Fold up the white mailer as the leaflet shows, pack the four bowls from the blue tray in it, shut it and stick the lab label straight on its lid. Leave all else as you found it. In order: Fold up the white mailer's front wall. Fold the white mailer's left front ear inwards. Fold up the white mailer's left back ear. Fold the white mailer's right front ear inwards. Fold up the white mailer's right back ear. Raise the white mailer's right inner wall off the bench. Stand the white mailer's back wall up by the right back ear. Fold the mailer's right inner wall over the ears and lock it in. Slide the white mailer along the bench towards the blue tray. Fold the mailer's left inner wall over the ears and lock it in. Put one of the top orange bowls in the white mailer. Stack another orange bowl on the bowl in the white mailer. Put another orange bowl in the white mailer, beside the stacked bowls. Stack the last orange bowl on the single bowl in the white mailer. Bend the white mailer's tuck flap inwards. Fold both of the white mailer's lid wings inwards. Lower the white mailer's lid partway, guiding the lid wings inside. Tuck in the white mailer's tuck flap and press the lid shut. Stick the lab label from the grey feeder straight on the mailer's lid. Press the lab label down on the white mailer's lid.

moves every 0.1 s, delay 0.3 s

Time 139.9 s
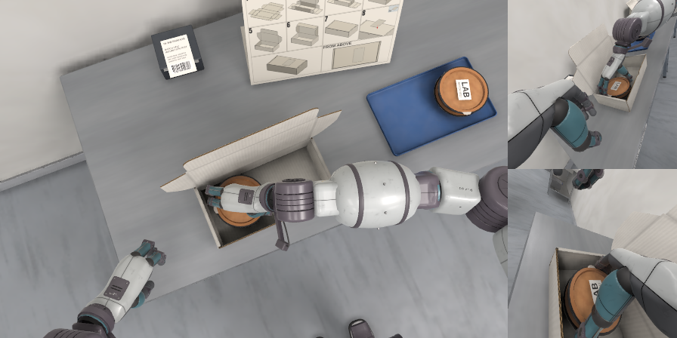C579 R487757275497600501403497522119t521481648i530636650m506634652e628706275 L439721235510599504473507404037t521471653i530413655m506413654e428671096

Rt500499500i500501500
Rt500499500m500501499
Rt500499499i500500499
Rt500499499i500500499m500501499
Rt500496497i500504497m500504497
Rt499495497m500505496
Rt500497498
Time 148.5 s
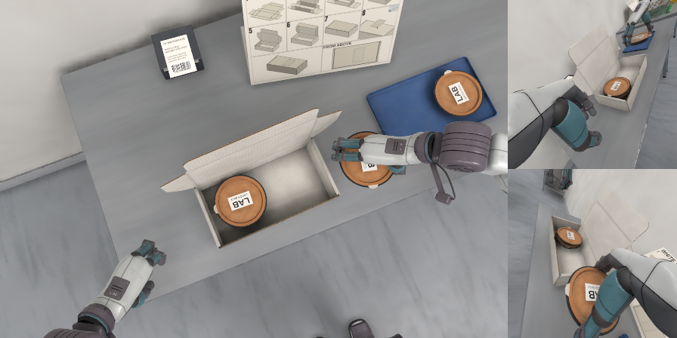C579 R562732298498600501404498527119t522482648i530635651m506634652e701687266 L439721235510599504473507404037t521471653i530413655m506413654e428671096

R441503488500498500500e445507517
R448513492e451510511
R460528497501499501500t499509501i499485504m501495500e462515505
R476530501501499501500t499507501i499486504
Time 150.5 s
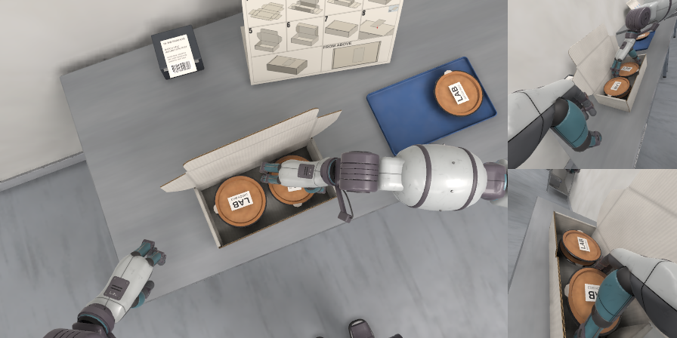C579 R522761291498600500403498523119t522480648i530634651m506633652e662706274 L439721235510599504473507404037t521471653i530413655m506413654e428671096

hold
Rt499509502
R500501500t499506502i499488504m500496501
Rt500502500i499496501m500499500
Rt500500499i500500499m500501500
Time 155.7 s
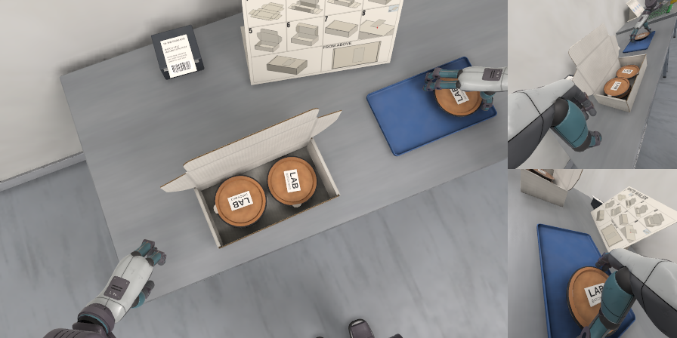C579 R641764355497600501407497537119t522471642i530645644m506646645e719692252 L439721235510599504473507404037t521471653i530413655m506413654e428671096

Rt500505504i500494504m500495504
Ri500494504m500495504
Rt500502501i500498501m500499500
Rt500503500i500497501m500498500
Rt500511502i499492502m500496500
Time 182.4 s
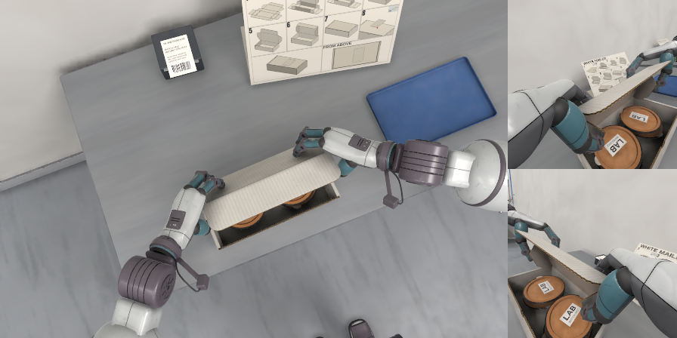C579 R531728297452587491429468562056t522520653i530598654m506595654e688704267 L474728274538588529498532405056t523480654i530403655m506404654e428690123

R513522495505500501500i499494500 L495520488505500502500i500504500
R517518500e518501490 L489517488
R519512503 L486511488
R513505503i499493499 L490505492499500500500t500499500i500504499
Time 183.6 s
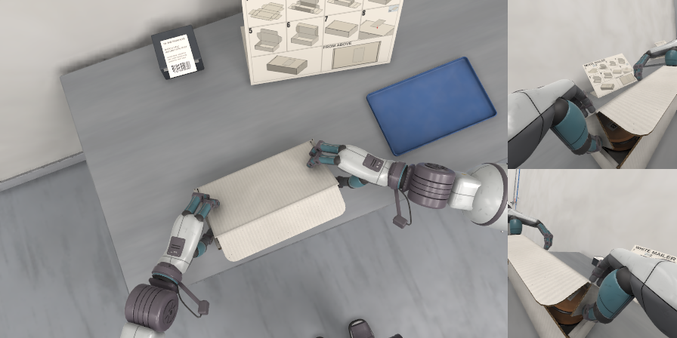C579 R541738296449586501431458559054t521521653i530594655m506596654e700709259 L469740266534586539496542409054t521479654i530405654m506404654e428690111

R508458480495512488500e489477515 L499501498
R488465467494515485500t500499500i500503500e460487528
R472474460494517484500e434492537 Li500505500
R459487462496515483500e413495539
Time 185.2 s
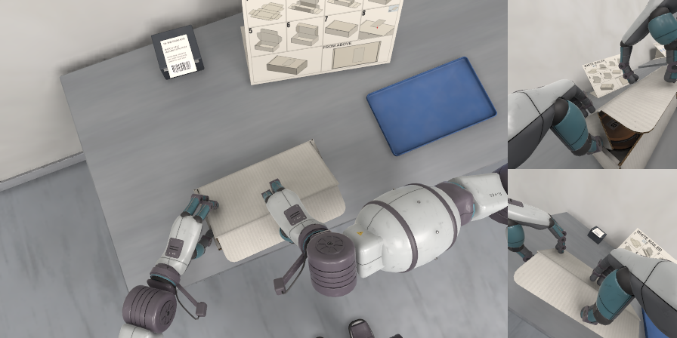C579 R512725267500600500455500589062t521517653i529599655m506599654e631696279 L468740265534586538495542410055t521480653i530405654m506404654e429690110

R500499499 Li500504500
hold
hold
L486483506498508507500t501502500i500501500m501497500e500504510
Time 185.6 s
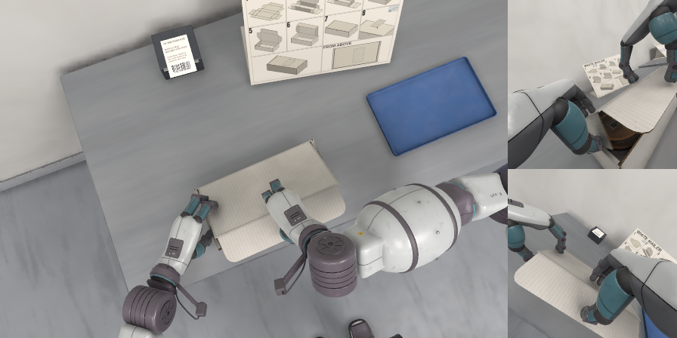C579 R512725266500600500455500589062t521517653i529599655m506599654e631696279 L468740265534586538495542410055t521480653i530405655m506404654e429690110

L475468514496518514500t501507500i500497500m501493500e500509526
L479472529494523516500t500510500i500491500m500490500e501513552
L491489544493524514500t499511500i500487500m500490500e505516575
L501500556492524513500t499511500i500486500m499490500
L507506560492524513500t500511500i500487500m500490500
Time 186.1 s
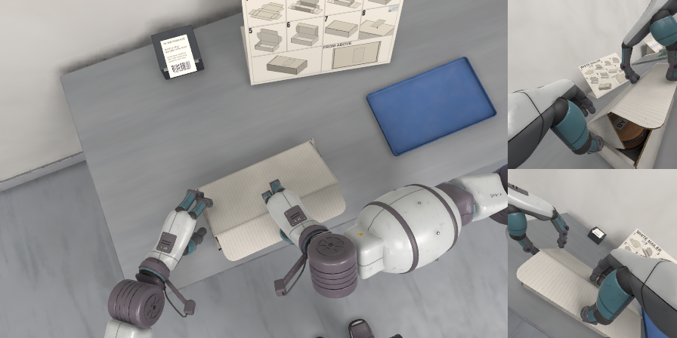C579 R512724266500600500455500589062t521517653i529599655m506599654e631696279 L462732269529591530476538411062t522484654i530404655m506400655e429693121

L515512557492524514500t500511500i500489500m500489500
L523518550493523514500t500509500i500491500m500491500
L535527540495521513500e530498570
Rt500501500 L543533528497519512500e527501552
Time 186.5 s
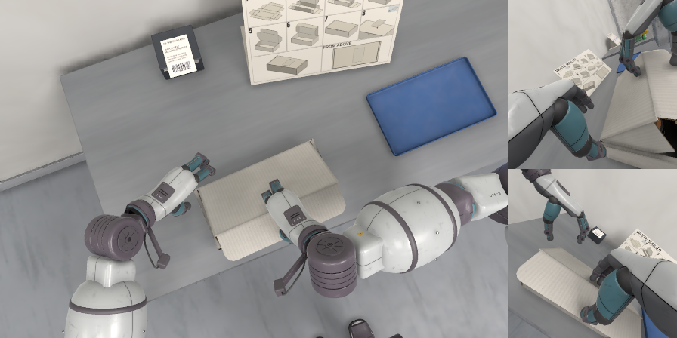C579 R512725266500600500455500589063t521516653i529599655m506600654e631696279 L462733290519597511440521423091t521498654i530386655m506386655e436698160

L547536512498517509500e521507532
L545533500499514506500
Rm500499500 L529521496500508503500
hold
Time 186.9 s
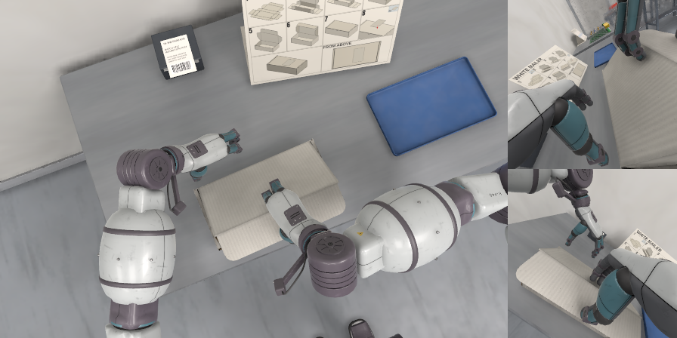C579 R512725266500600500455500589063t522516653i529599655m506600654e631696279 L476745305504600501417504444106t521505654i530379655m506379655e447699183

hold
hold
hold
hold
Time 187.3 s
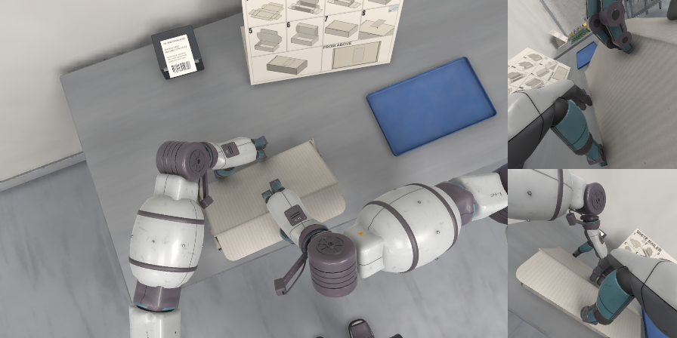C579 R512725266500600500455500589062t522517653i529599655m506600654e631696279 L486752304500600500412500453106t521505654i530379655m506379655e449702184

hold
L501499499
hold
Rt500499500 L500500500
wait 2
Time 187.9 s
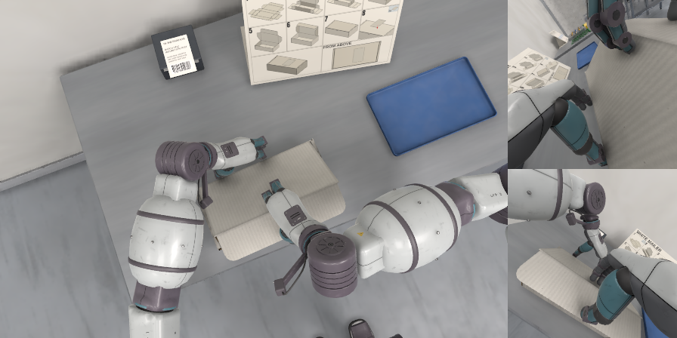C579 R512725266500600500455500589062t522517653i529599655m506600654e631696279 L486752303500600500412500452106t521505654i530379655m506379655e449702184

R500504499504500502500t499500500
R501507498509500504500t500501500
R501509497511500506500t500501500
R501510498511500506500
R501510499511500506500
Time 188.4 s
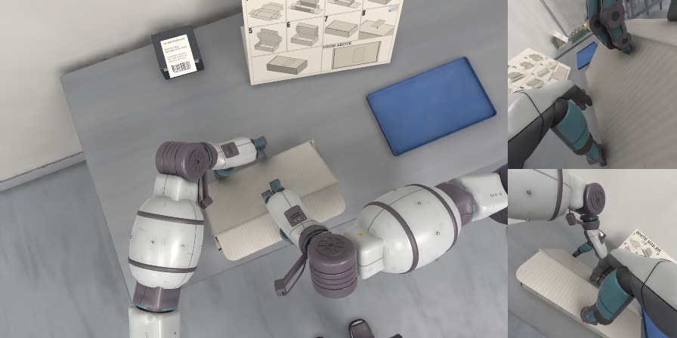C579 R512726266498600504455495589063t521516653i529599655m506599654e632697279 L486752304500600500412500452106t521505654i530379655m506379655e449702184

R500510499512500505500e505503500
R500510500512500505500
R499509502511500505500i501500500
R496507509508500504500t501501500m500501500
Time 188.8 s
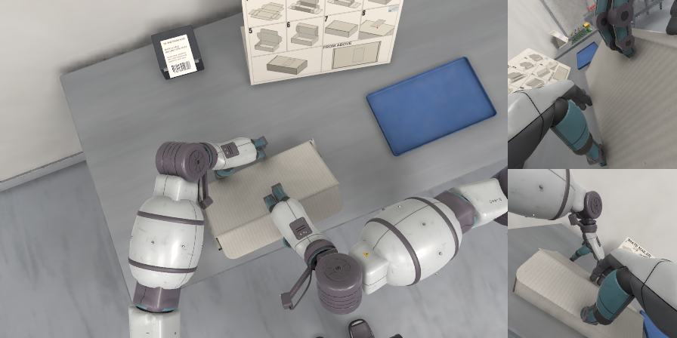C579 R512729266489597520457477587063t521516653i529599655m506599654e634700278 L486752303500600500412500452106t521505654i530379655m506379655e449702184

R493505517505500503500
R492504521498500500500t501503500e502497501
R492504520493500497500e500494502
R494502514494500497500t501506500
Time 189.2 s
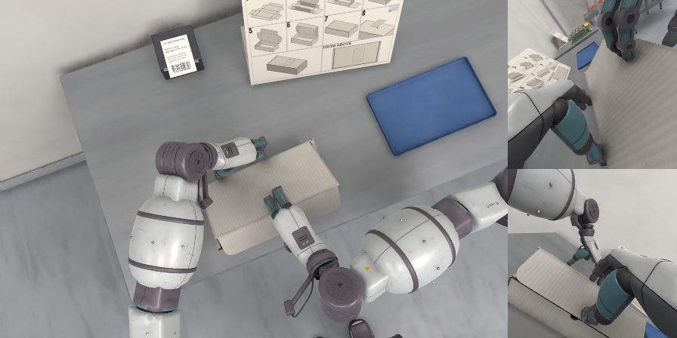C579 R511731268484593532458464583064t521515653i530599655m506599654e635701278 L486752303500600500412500452106t521505654i530379655m506379655e449702184

hold
Rt501507500
Lt501497501i500502501m500501500
Rt501508500 Lt501493501i500504501m500503500
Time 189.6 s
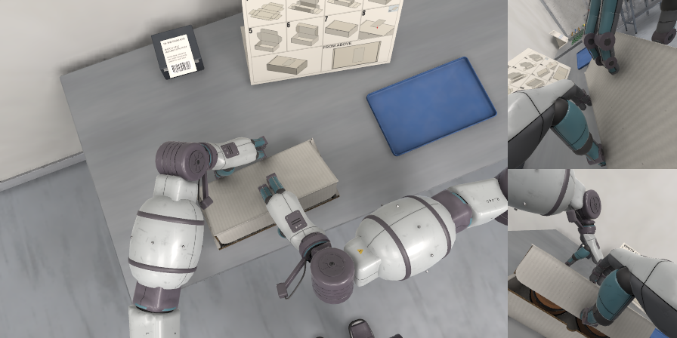C579 R509733274487595527457470585066t521514653i530599655m506600654e635700278 L486752304500600500412500452105t520505654i530379655m506379655e449702184

Lt501492501i500505501
R499503502 Lt501493501
R499508503t501507500 Li500503500
R499513504 Lt501500500i500501500m500499500
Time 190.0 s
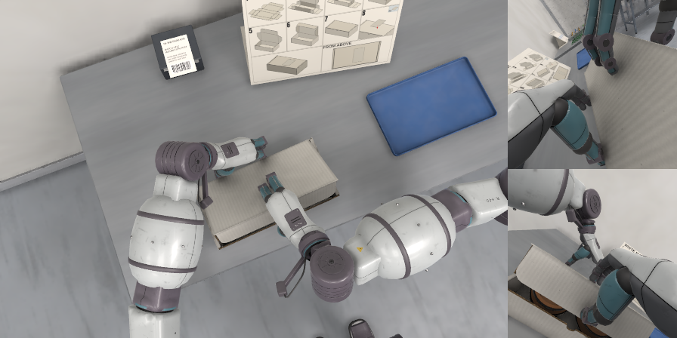C579 R509733274487596526457470585064t521515653i530599655m506600654e635700278 L486752304500600500412500452102t520503654i529380655m506380655e449702184

R500515501503500501500t501506500i499500500 Lt501503499i501499499
R501515497506500503500 Lt501504499i501498499m500498500
R502515494506500503500e503509497 Lt501504499
R503514494505500502500m500499500e502507498 Lt501504500i500497500
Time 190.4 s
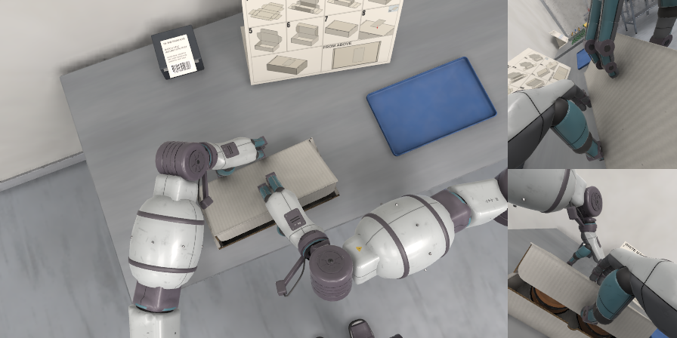C579 R509736275487595527457470585062t521517653i530599655m506600654e636702277 L486752304500600500412500452095t520498655i529383656m506382655e449702184

R502509497e501504499 Lt501503500
Ri500497500m500497500
Rt500505499i500498500m500499500
Rt500507499i500496500m500498500
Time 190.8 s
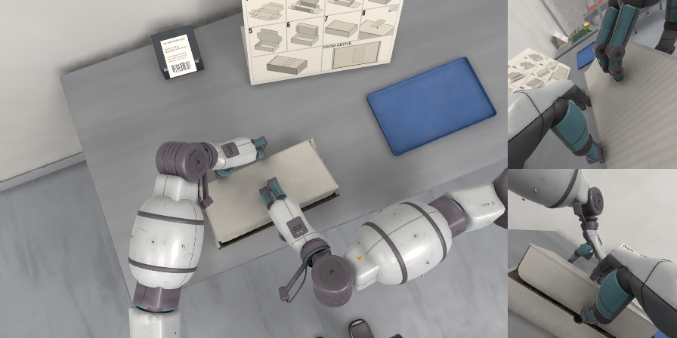C579 R510740272483592535458461582065t521517654i530602655m506602655e637705277 L486752303500600500412500452101t520502654i529381655m506380655e449702184

R500502499498500499500 Lt501500500i501501500
R502502496494500498500
R504502492491500496500
R505502490489500494500m500495499
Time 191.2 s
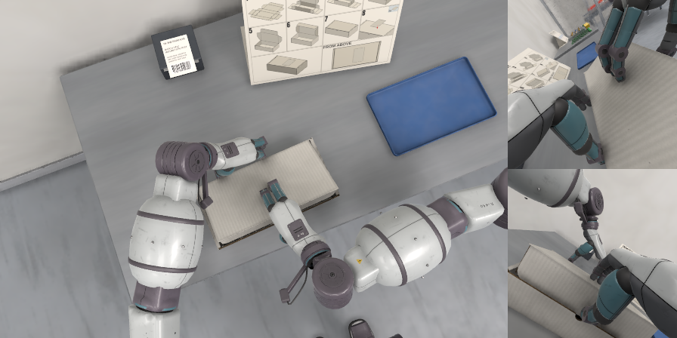C579 R510740272483592535459461582066t521516653i530602655m506603655e637705277 L486752303500600500412500452102t520503654i529380655m506380655e449702184

R506503488489500494500m500495499 L498493502500499500500t501501500i500499500
R505504489492500496500t500495501i500498500m500495500e498499500 L493474509500497500500
R505507490495500497500m500495500 L489459515501494500500t500502500i500498500m500499500
R503506493497500498500t500495500 L491466512502494500500
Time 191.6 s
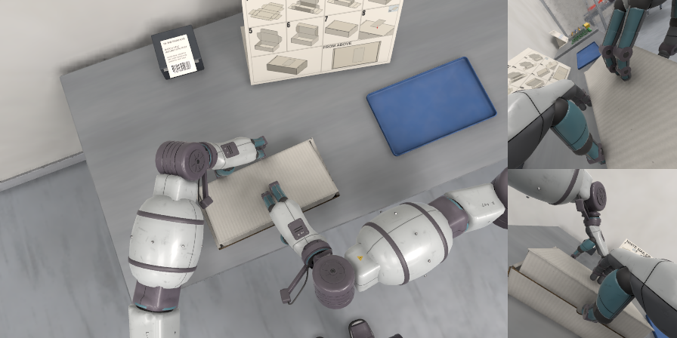C579 R511741269488597523457474586059t522523653i530600655m506603655e637705276 L486752304500600500412500452101t521502654i530381655m506380655e449702184

Rm500495500 L496487504
Rm500495500
hold
R500500500500500500500m501495499 L500500500
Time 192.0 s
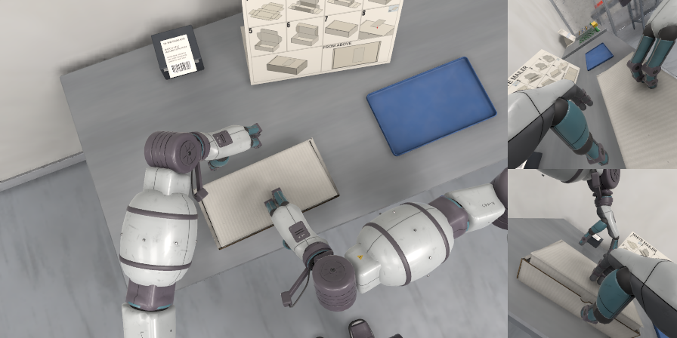C579 R513743265492598517456481588063t521517653i530599655m505601655e636706276 L483739308501600502416501446105t521505654i530379655m506379655e449696186

R500500500
hold
hold
Rm500499500
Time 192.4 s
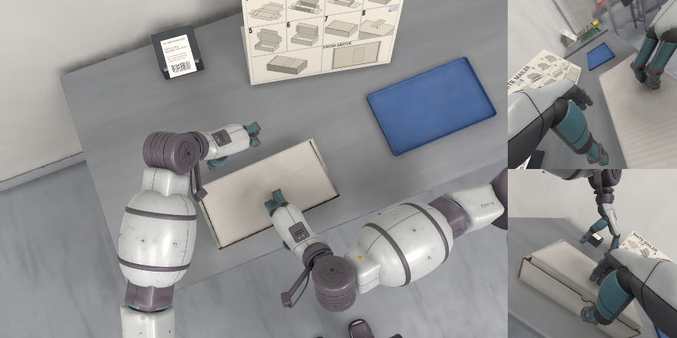C579 R513743265492598517456481588061t521517653i530599655m506598654e636705276 L482739308500600502416501446105t521505654i530379655m506379655e448697186

R501502499499500500500 L498497502501498500500
R502505497498500499500m500501500 L493489506503494499500
R503509496497500499500 L489481509505490499500
R503512495 L486478510508487499500
R502511496 L485478510510484499500
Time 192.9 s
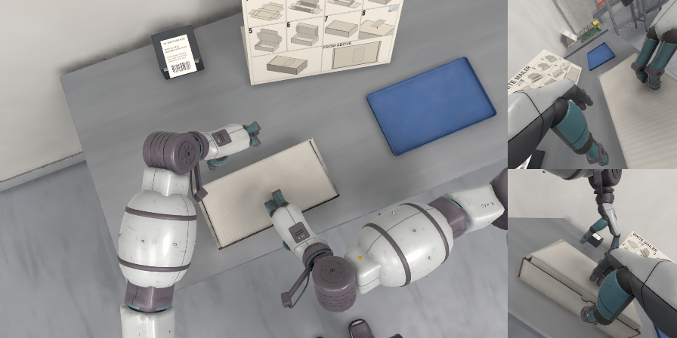C579 R513743265492598517456481588061t521517653i530599655m506597654e636706276 L482739308500600502416502445105t521505654i530379655m506379655e448696186

L485479510511483498500
R500502499 L484478510511483498500
L485479510511484499500e489495482
Rm499499501 L488483508509487499500
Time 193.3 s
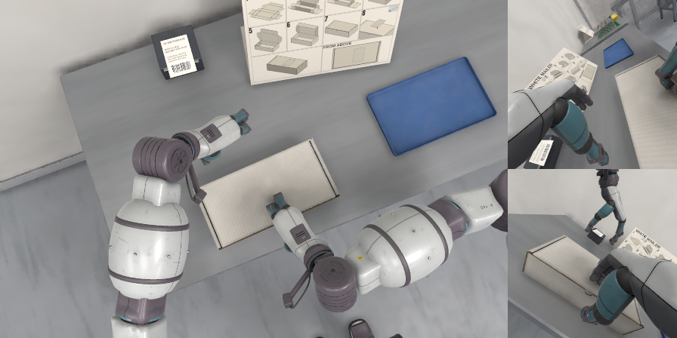C579 R515747263492599515456483588062t521517653i530599655m506599654e637708275 L476729314500599514430510429105t521505654i530379655m506379655e444695179

L494491504505493499500
L498498501
Rm500499500
hold
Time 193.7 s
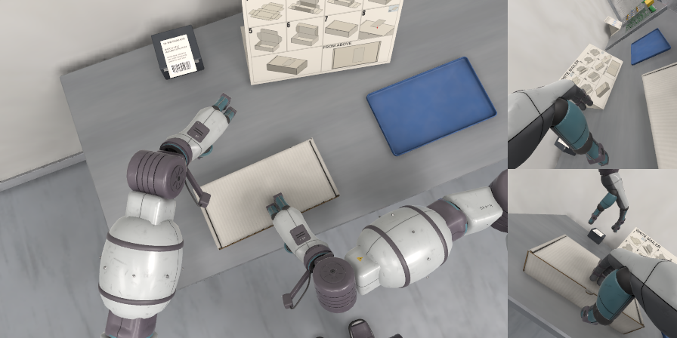C579 R515747263492599515456483588062t521517653i530599655m506599654e637708275 L471722318498597526445521419105t521505654i530379655m506379655e441694174

Rm500498500 Lt500502500i500499500
R504488500t500504500i500496500m500495500 L498502508504494500500t500499500i500502500m500504500
R510469500t500507500i500493500m500492500e505483507 L494505519509485499500t500495500i500506500m500507500
R517458503499499499500t500510500i500490500m500491500e512476509 L492508526512479499500t500491500i500509500m500510500
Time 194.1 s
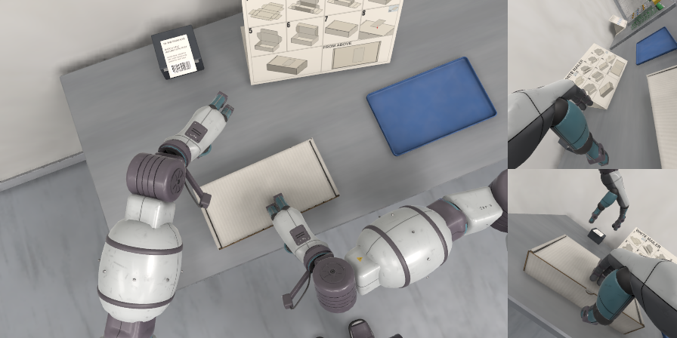C579 R514747262492599515456483588062t521517653i530599655m506599655e637708275 L470721318498596527447522418105t521505654i530379655m506379655e440694173

R522460507499496499500t500511500i500489500m500490500e523475508 L492508529514477498500t500492499i500510499m500510500
R526471515498491498500t500510500i500493500m500494500e538478506 L492508530515476498500t500492499i500510500m500511500
R529482521498486498500t500507500i500495500m500494500e549481502 L492508530515476499500t500492499i500510500m500511500
R531490525497484497500t500502500i500496500e558483499 L493509530515477500500t500491500i500510500m500511500
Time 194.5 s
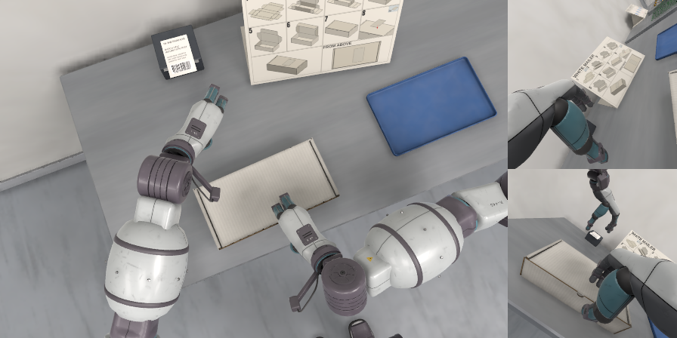C579 R518737263493599514455484588048t522523653i530592655m506591655e640703277 L468723325493593536463531413094t521500654i530385655m506386655e441697173

R532492527497483498500t500498500i500499500m500499500e559483495 L492509530515477500500t500490500i500511500m500511500
R532493527497482498500t500504499i500496499m500498499 L491509530515476499500t500489500i500511500m500511500
R532494527497482498500t500501500i500499500m500499500 L491509530515475499500t500490500i500511500m500511500
R532493528497482497500i500499500m500499500 L494507523511481500500t500490500i500510500m500510500
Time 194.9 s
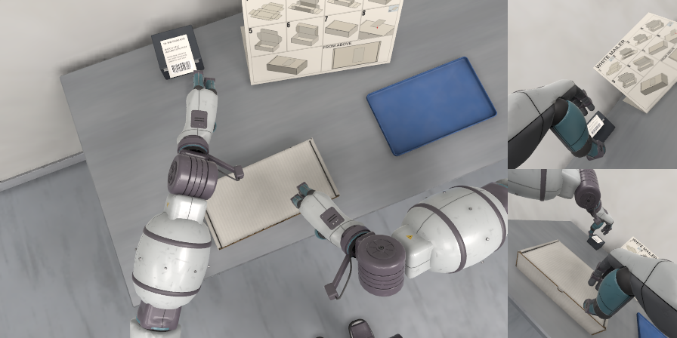C579 R530728270494599511440487579030t522533653i530583655m506583655e659694279 L464726338482585550494549413070t521489653i530398655m506400655e448709177

R532494528497483497500t500504499i500497499m500498499 Lt500490500i500506500m500505500
R532493527497483498500t500501500i500501500m500501500e538482488 L498500502502496502500t500490500i500506500m500504500
R531493526497483498500i500501500m500501500 Lt500499499i500504499
R531493526497482498500 Lt501491498i500510498m500505499
